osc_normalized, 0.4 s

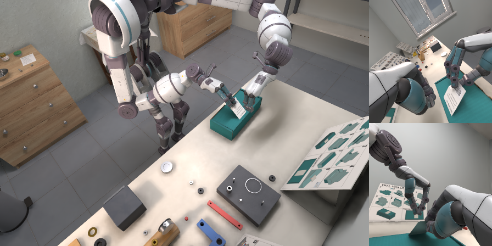R 577 -38 131, 80 2 -60, 53 -51 68, 0, tips 21 50 152, 30 64 154, 6 66 153. L 668 -28 145, 0 -14 -99, 2 99 -14, 0, tips 20 -54 152, 29 -64 155, 6 -61 152. Base. Camera 946 -709 907, -47 44 -77, 76 64 -10

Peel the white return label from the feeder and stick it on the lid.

[-0.062, 0.004, -0.110, 0.000, 0.000, 0.000, 1.00, 0.000, 0.000, 0.000, 0.002, -0.006, 0.001, 0.000, -0.007, 0.002, -0.029, 0.000, -0.020, 0.000, 0.000, 0.000, 1.00, 0.000, 0.000, 0.000, 0.000, 0.000, 0.000, 0.000, 0.000, 0.000, 0.000, 0.000, 0.000]
